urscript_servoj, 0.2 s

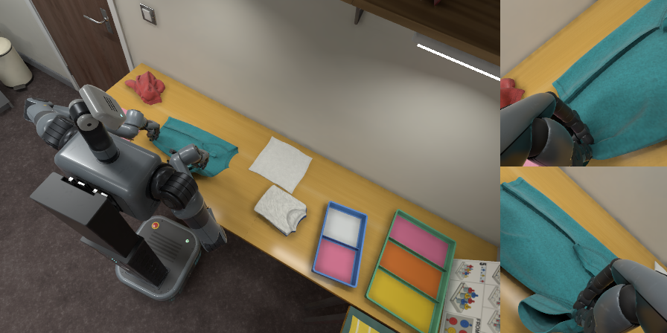R joints -8 32 -46 138 -5 -93 51, 353 -112 906, -19 0 -98, 98 -1 -19, 0, tips 17 46 120, 24 57 125, 6 56 125, -13 50 121. L joints 22 69 -64 130 23 -67 76, 414 184 859, -23 0 -97, -97 0 23, 0, tips 16 -44 121, 24 -57 124, 6 -56 124, -13 -51 121. Torso joints 730. Base. Camera -229 -500 2115, 50 11 -86, 40 -91 11
servoj([-0.1456, 0.5524, -0.8000, 2.4104, -0.0861, -1.6158, 0.8968]) # right
rq_move(255) # right
set_thumb([0.017, 0.046, 0.120]) # right
set_index([0.024, 0.057, 0.125]) # right
set_middle([0.006, 0.056, 0.125]) # right
set_ring([-0.013, 0.050, 0.121]) # right
servoj([0.3779, 1.1977, -1.1220, 2.2742, 0.4003, -1.1643, 1.3276]) # left
rq_move(255) # left
set_thumb([0.016, -0.044, 0.121]) # left
set_index([0.024, -0.057, 0.124]) # left
set_middle([0.006, -0.056, 0.124]) # left
set_ring([-0.013, -0.051, 0.121]) # left
set_torso([0.730])
set_base([0.000, 0.000, 0.0000])

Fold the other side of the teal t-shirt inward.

servoj([-0.0282, 0.4827, -0.7119, 2.3486, 0.0724, -1.7390, 0.8458]) # right
set_thumb([0.022, 0.074, 0.104]) # right
set_index([0.022, 0.034, 0.114]) # right
set_middle([0.006, 0.045, 0.119]) # right
servoj([0.4477, 1.1824, -1.0986, 2.2421, 0.5892, -1.2039, 1.2543]) # left
set_thumb([0.022, -0.074, 0.104]) # left
set_index([0.022, -0.037, 0.115]) # left
set_middle([0.006, -0.046, 0.120]) # left
set_base([0.000, 0.000, -0.0001])
